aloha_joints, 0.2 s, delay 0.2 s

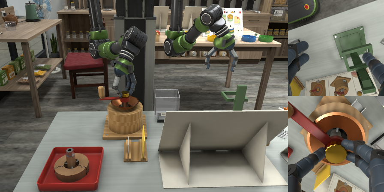R joints -33 4 111 -40 -102 -115, 457 -58 916, 0 0 -100, -70 72 0, 25, tips 0 -23 144, 12 17 146, -12 20 146. L joints 21 -7 139 -28 -101 -147, 364 381 1000, 0 -1 -100, 40 92 -1, 92, tips 0 55 146, 12 -54 147, -12 -54 147. Torso joints 656. Base. Camera 1419 -37 1356, -90 6 -43, 6 100 1
[0.364, -0.117, 2.426, -0.481, -1.760, -2.571, 0.73, 0.000, 0.055, 0.146, 0.012, -0.054, 0.147, -0.012, -0.054, 0.147, -0.576, 0.072, 1.944, -0.699, -1.788, -2.006, 0.20, 0.000, -0.023, 0.144, 0.012, 0.017, 0.146, -0.012, 0.020, 0.146, 0.656, 0.000, 0.000, 0.000]

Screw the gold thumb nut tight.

[0.365, -0.118, 2.426, -0.480, -1.759, -2.572, 0.73, 0.000, 0.054, 0.146, 0.012, -0.054, 0.147, -0.012, -0.054, 0.147, -0.579, 0.088, 1.930, -0.714, -1.826, -1.958, 0.08, 0.000, 0.003, 0.132, 0.012, -0.003, 0.137, -0.012, -0.003, 0.136, 0.656, 0.000, 0.000, 0.000]
